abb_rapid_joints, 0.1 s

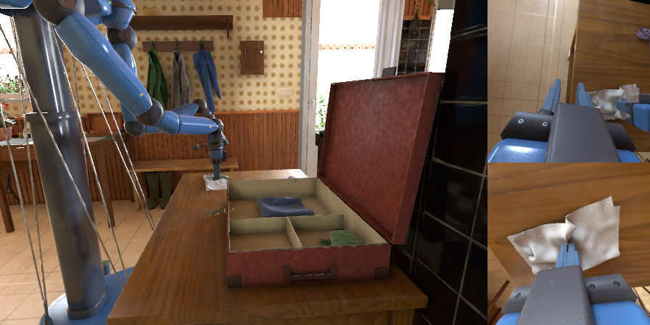R joints -46 31 50 0 -82 41, 444 166 31, 0 -1 -100, 9 -100 0, 2. L joints 29 -4 114 17 -82 -31, 482 365 150, 54 -4 -84, -7 -100 0, 32. Torso joints 705. Base. Camera 505 -1019 388, 5 97 -24, 100 -6 -2
T_ROB_R: MoveAbsJ [-46.4,31.4,50.0,0.0,-81.8,41.2], vmax, fine, tool0;
T_ROB_R: g_MoveTo 2.2;
T_ROB_L: MoveAbsJ [29.3,-4.0,113.8,17.4,-81.8,-31.2], vmax, fine, tool0;
T_ROB_L: g_MoveTo 31.7;
Set_torso [704.6];
Set_base [0.0,0.0,0.0];

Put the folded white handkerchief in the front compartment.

T_ROB_R: MoveAbsJ [-46.3,31.3,50.7,0.0,-82.6,41.2], vmax, fine, tool0;
T_ROB_R: g_MoveTo 4.2;
Set_base [0.0,-0.1,0.0];
